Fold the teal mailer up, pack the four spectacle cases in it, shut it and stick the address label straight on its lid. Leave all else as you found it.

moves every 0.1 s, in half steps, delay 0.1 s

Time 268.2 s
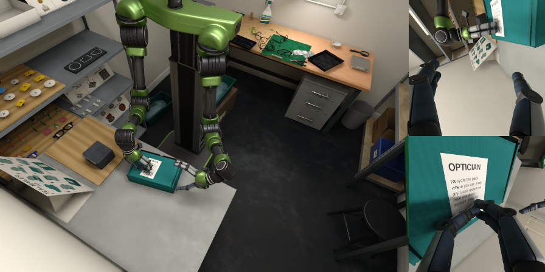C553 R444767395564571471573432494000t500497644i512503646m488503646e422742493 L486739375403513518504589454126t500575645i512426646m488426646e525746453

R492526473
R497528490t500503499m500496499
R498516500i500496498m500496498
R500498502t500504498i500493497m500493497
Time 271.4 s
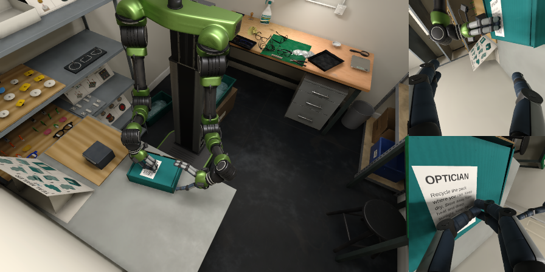C553 R452768402564571470573432493000t500498644i512504647m488504647e424744499 L486740375403513518504589454126t500575645i512426646m488426646e525746453

R503522514t500499500
R500512504i500498499m500498499
R500498504t500499500i500496498m500496498
R501486508t500502500i500493498m500493498
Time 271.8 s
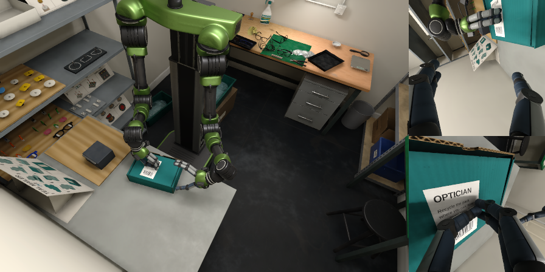C553 R453770403564571470573432494000t500500643i512505647m488505647e424745501 L486740375403513518504589454126t500575645i512426646m488426646e525746453

R508484529t500499501i500496499m500497499
R513488549i500497499
R513506547t500498501i500500499m500500499
R508520533i500499499
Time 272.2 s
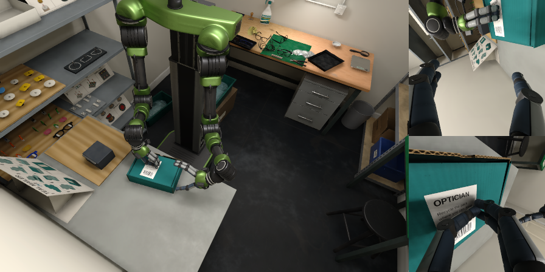C553 R454768407564571470573432494000t500498644i512504647m488504647e424746505 L486740375403513518504589454126t500575645i512426646m488426646e525746453

R503522514t500499500i500498499m500498499
R498512506t500502499i500496498m500496498
R483490509498500500500t500502500i500495498m500495498
R465470514492500501500t500504499i500491497m500491497
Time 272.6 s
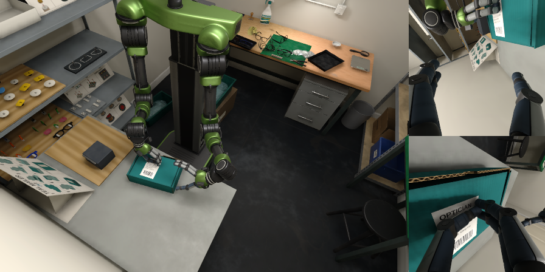C553 R454770410564571470573432494000t500500643i512505647m488505647e424747507 L486740375403513518504589454126t500575645i512426646m488426646e525746453

R438460520486500503500t500498501i500496499m500497499
R422460525482500505500t500497501i500499499m500499499
R434474521486500503500t500497502i500500499m500501500
Rt500499500i500499499m500499499
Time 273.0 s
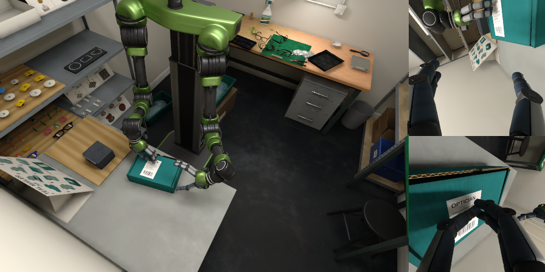C553 R446765412563570465574433498000t500497644i512504647m488504647e422748512 L486740375403513518504589454126t500575645i512426646m488426646e525746453

R485494507496500502500t500501499i500497498m500497498
R496496502i500497499m500497499
Rt500504498i500494498m500495498
Rt500506497i500493497m500493497
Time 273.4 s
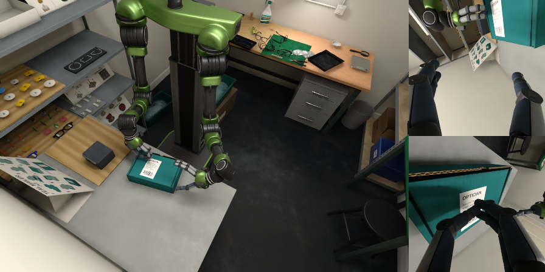C553 R443764413562569463575433500000t500498644i512504647m488504646e422748513 L486740375403513518504589454126t500575645i512426646m488426646e525746453

Rt500505498m500494497
Ri500494497
Rt500506498i500494497m500494497
R498498504
Rt500505498
Rt500503498i500495498m500496498
hold
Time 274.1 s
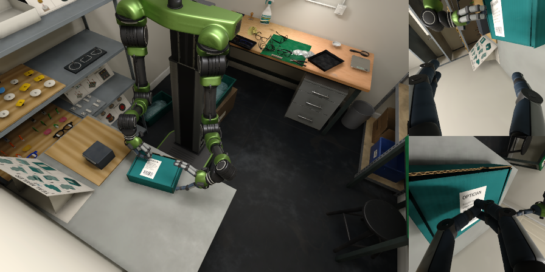C553 R442763413562569463575433500000t500499643i512503646m488503646e422748513 L486740375403513518504589454126t500575645i512426646m488426646e525746453

Rt500505498m500494498
Rt500508496i500492496m500492496
hold
Rt500505498i500494497m500494497
Rt500507496i500492496m500492496
hold
Rt500508496
Rt500510495i500489495m500490495
Rt500511494i500489494m500489494
hold
Rm500489495
Rt500512493i500488494m500488494
Rt500513493
Rt500512493
hold
Rt500511494
Rt500512494
hold
Rt500511494i500489494m500489494
Rt500508496i500491496m500491496
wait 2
Rt500506497i500493496m500493496
R500500502
R498512502508500505500
R494526502515502509500t500510495i500490495m500490495
R494536500517504509500t500511494i500488495m500489495
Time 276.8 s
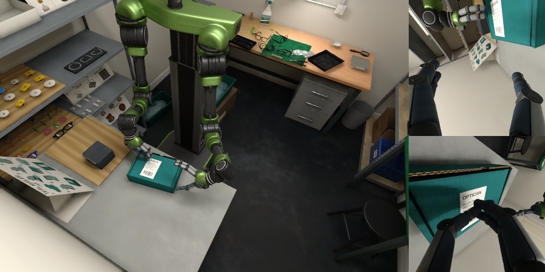C553 R442764413561571465575434499000t500500643i512503646m488503646e422748512 L486740375403513518504589454126t500575645i512426646m488426646e525746453

R496540502
R498532502t500508496i500491496m500491496
Rt500504498i500494497m500494497
R500502504t500518489i500482491m500482491
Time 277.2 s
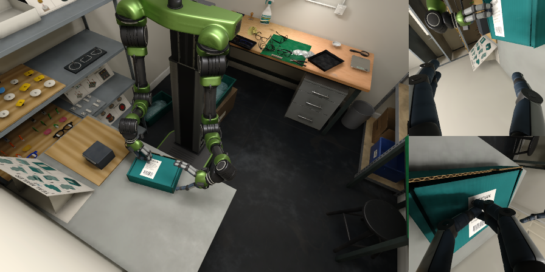C553 R442769413558575468577437494000t500500643i512503646m488503646e422748511 L486739375403513518504589454126t500575645i512426646m488426646e525746453

R500488500t500514492i500484493m500485493
R494484475t500510495i500487494m500488495
R484484445t500505497i500491496m500492496
R482496441t500495502i500501500m500502500
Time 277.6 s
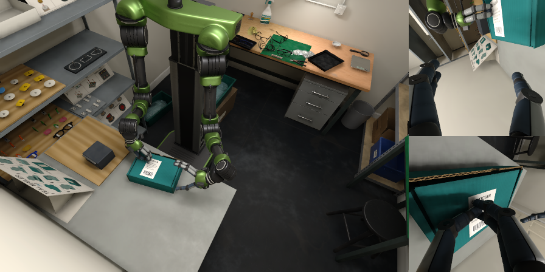C553 R441768411558575468577437493000t500501643i512502646m488502646e422747507 L486740375403513518504589454126t500575645i512426646m488426646e525746453

R487514459m500501500
R493520483t500499501i500499499m500499499
Rt500504499i500495498m500495498
R498500502t500508497i500490496m500491496
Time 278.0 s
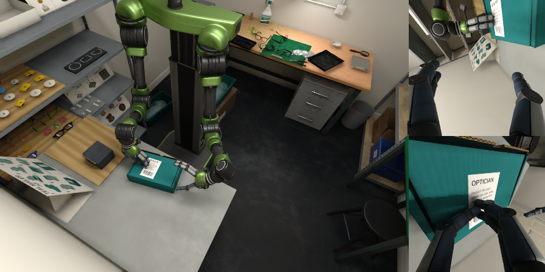C553 R439769405559575469577437493000t500499643i512505647m488504647e421745503 L486740375403513518504589454126t500575645i512426646m488426646e525746453

R500488500t500503499i500493498m500494498
R492482471t500501500i500494498m500495498
R482482437
R481496434t500495502i500501500m500501500
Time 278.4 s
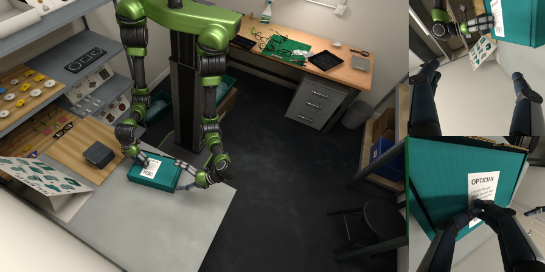C553 R439768403558575468577437493000t500499644i512503647m488503647e421744499 L486740375403513518504589454126t500575645i512426646m488426646e525746453

R485516455
R493520481
R496514496t500498500i500499499m500499499
R498510502t500504499i500492497m500493497
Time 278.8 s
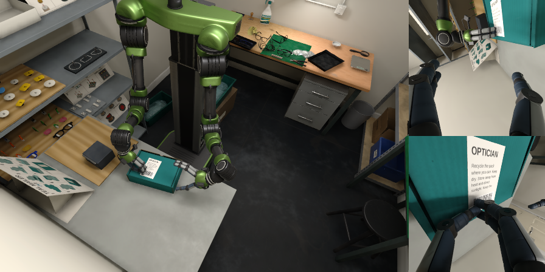C553 R436769395559575469577437494000t500499643i512505647m488504647e420742494 L486739376403513518504589454126t500575645i512426646m488426646e525746453

Rt500502500i500493498m500494498
hold
hold
Rt500501499i500492497
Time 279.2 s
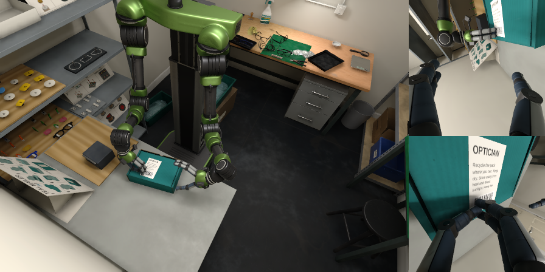C553 R436769395559575469577437494000t500500643i512506647m488504647e420742494 L486739376403513518504589454126t500575645i512426646m488426646e525746453

hold
R500506502
R494480506498500502500t500499500i500494498m500496498
R483444511496500502500t500497501i500497498m500499499
R456418529486498499500t500486502i500508500m500510500
R428410549474496498500t500490502i500505500m500508500
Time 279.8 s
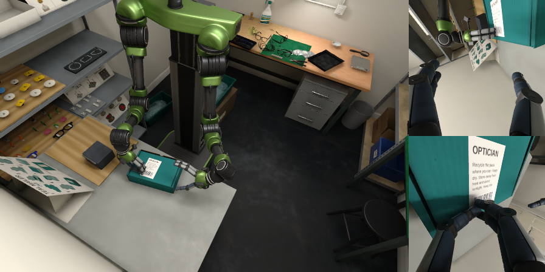C553 R435765395558575468577437494000t500498644i512504647m488504647e420742494 L486740375403513518504589454126t500575645i512426646m488426646e525746453

R403420565466496496500t500488502i500509500m500510500
R387428568462494493500t500496501i500502500m500502500
R375436563465494491500t500491500i500510500m500508500
R372444555469494492500t500485500i500516500m500516500
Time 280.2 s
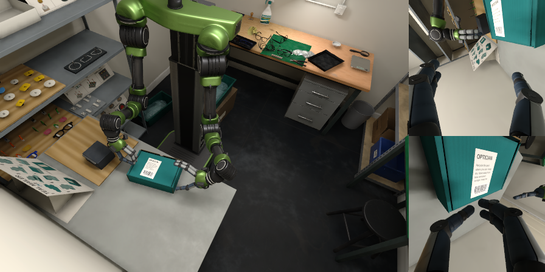C553 R418751406561565456575435509011t500485646i512513647m488513647e415746505 L486739376403513518504589454126t500575645i512426646m488426646e525746453

R399460541478494494500t500478500i500523500m500523500
R438476524486496497500t500474500i500526500m500527500
R473488512t500473500i500528500m500528500
Rt500472499i500529499m500528499
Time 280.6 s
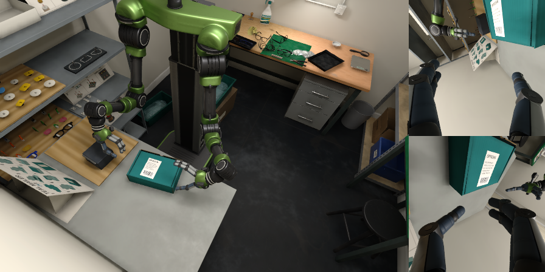C553 R406746410564559451574434517059t500461646i512537647m488537647e411747508 L486740375403514518504589454126t500575645i512426646m488426646e525746453

Rt500472499i500529499m500528499
Rt500479500i500520500m500520500
Ri500511500
Rt500494500i500507500m500507500
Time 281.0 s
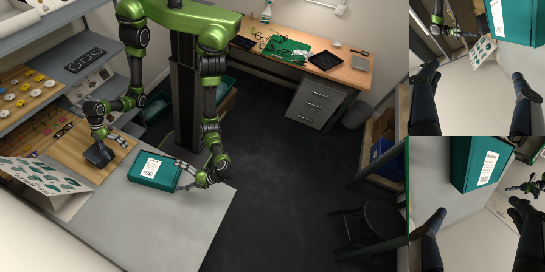C553 R405746410564559451574435517123t500429646i512569647m488569647e411747508 L486740375403513518504589454126t500575645i512426646m488426646e525746453

hold
hold
hold
hold
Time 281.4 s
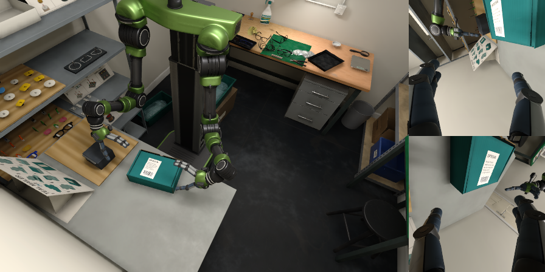C553 R405746410564559451574435517126t500425646i512574647m488574647e411747508 L486740375403514518504589454126t500575645i512426646m488426646e525746453

hold
hold
hold
hold
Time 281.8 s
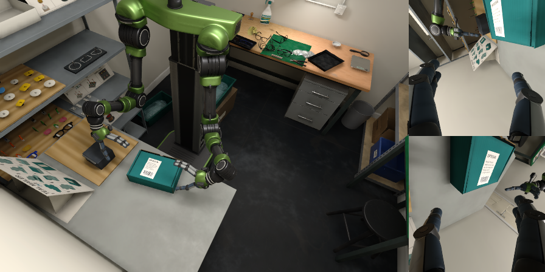C553 R405746410564559451574435517126t500425646i512574647m488574647e411747508 L486740375403514518504589454126t500575645i512426646m488426646e525746453

done
